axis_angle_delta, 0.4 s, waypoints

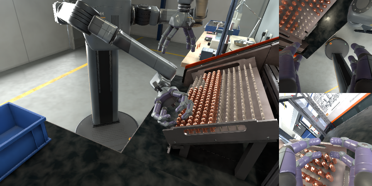R 818 94 151, 98 -21 -4, -19 -73 -66, 24, tips 22 -21 156, 22 22 156, -22 21 156, -22 -21 156. L 439 290 281, 0 0 -100, 0 -100 0, 151, tips 22 88 176, 22 -88 176, -22 -88 176, -22 88 176. Camera 1220 -228 546, -79 33 -51, 35 93 7

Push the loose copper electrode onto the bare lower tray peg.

right position: 0.1 0.2 -0.5; rotation: 0.15 0.65 0.74 0.1; gripper: 2.3; thumb: 0.0 0.0 0.1; index: 0.0 0.0 0.0; middle: 0.0 0.0 0.0; ring: 0.0 0.0 0.0
left position: 0.0 0.0 0.0
